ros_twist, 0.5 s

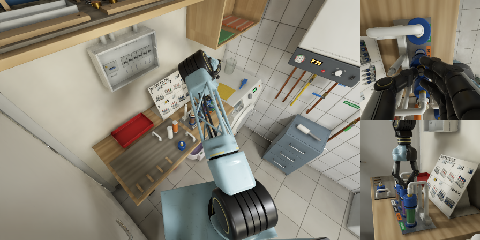R 881 -205 189, 0 -1 -100, -88 -48 1, 10, tips 0 -15 176, 30 7 178, 0 18 179, -30 11 178. Camera 15 189 1044, 61 -12 -78, -19 -98 0

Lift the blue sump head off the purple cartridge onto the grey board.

twist: {linear: {x: 0.004, y: 0.003, z: 0.000}, angular: {x: 0.00, y: 0.00, z: 0.10}}
gripper: {position: 0.000}
thumb: {thumb_x: 0.000, thumb_y: 0.040, thumb_z: -0.016}
index: {index_x: 0.000, index_y: -0.017, index_z: -0.008}
middle: {middle_x: 0.000, middle_y: -0.019, middle_z: -0.007}
ring: {ring_x: 0.000, ring_y: -0.015, ring_z: -0.009}
